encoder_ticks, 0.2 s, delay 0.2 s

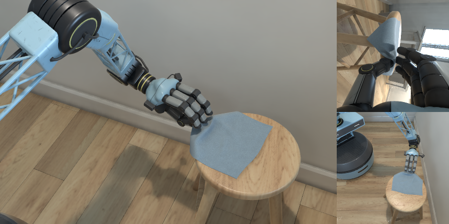R joints -21 63 19 91 -95 91 152, 796 176 466, 54 -81 -24, 13 -20 97, 0, tips 0 -6 175, 30 19 178, 0 14 181, -30 19 178. Torso joints 81. Camera 422 -649 1480, 22 64 -73, 94 -35 -3
1809,2770,2262,3083,970,3083,3779,0,0,-6,175,30,19,178,0,14,181,-30,19,178,81

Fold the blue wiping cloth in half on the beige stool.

1858,2715,2305,3109,993,3024,3734,0,0,16,162,30,18,178,0,-10,171,-30,18,178,80
